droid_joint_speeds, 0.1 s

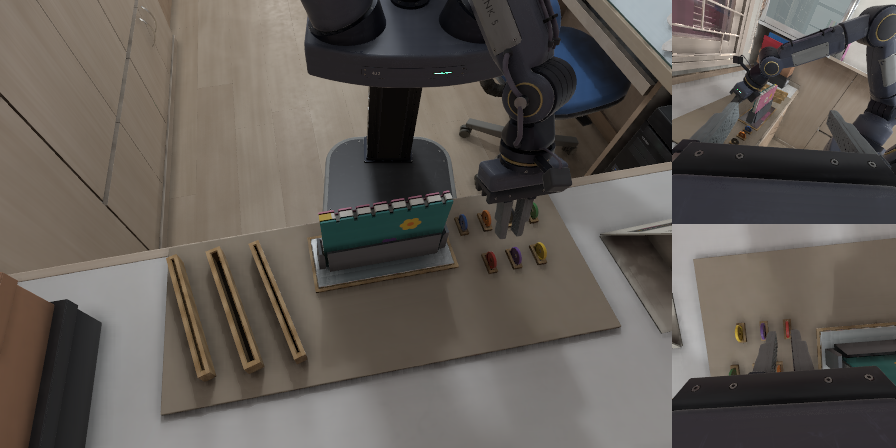R joints -47 68 -19 75 -14 32 36, 552 129 121, 35 7 -93, 20 -98 0, 17. L joints 64 14 -4 113 50 103 48, 293 341 339, 48 -88 -7, -83 -47 31, 110. Torso joints 530. Camera 887 -114 684, -52 -5 -85, -3 100 -4

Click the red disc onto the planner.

[0.11, 0.25, -0.02, -0.03, -0.01, -0.25, 0.01, 0.85, 0.00, 0.00, 0.00, 0.01, 0.00, 0.00, -0.01, 0.00, 0.001]
